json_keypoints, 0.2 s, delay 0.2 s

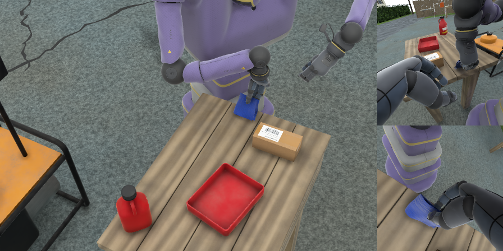R 346 -130 859, 22 -49 -84, -32 78 -54, 2, tips 26 29 106, 26 47 105, 7 47 105. L 410 45 939, -45 -23 -86, -48 88 1, 20, tips 27 -16 106, 26 -52 107, 7 -52 107. Camera 1289 -881 2112, -58 30 -75, 52 85 -6
{"right": {"points": [319.7, -71.5, 960.4, 349.9, -138.4, 864.8, 343.0, -121.5, 853.3], "thumb": [26.0, 29.3, 105.8], "index": [26.3, 46.5, 105.2], "middle": [7.2, 46.5, 105.2]}, "left": {"points": [464.1, 73.3, 1042.4, 400.6, 62.5, 939.2, 419.6, 27.7, 938.8], "thumb": [27.3, -16.3, 106.2], "index": [26.3, -51.5, 106.6], "middle": [7.2, -51.5, 106.6]}}

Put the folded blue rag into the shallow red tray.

{"right": {"points": [350.1, -106.5, 1000.4, 362.3, -165.5, 896.1, 359.3, -147.7, 887.6], "thumb": [26.8, 40.6, 102.2], "index": [26.3, 43.2, 103.8], "middle": [7.2, 43.2, 103.8]}, "left": {"points": [464.1, 73.1, 1042.5, 400.5, 62.6, 939.2, 419.7, 27.4, 938.8], "thumb": [27.3, -16.6, 106.1], "index": [26.3, -52.1, 106.4], "middle": [7.2, -52.1, 106.4]}}
